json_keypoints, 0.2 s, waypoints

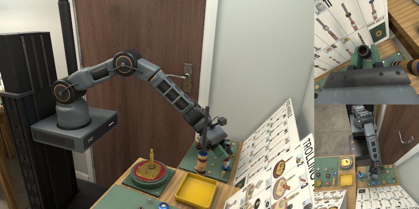R 754 -5 99, 74 -37 -56, -45 -89 0, 24. Base. Camera 761 -742 567, -33 87 -37, 93 36 1
{"arm": {"points": [665.0, 40.2, 166.0, 763.8, 15.1, 98.9, 744.0, -24.3, 99.0]}, "base": [0.0, 0.0, 0.000]}

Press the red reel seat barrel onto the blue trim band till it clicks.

{"arm": {"points": [661.5, 48.7, 216.9, 754.6, 12.0, 149.9, 745.4, -5.8, 149.9]}}
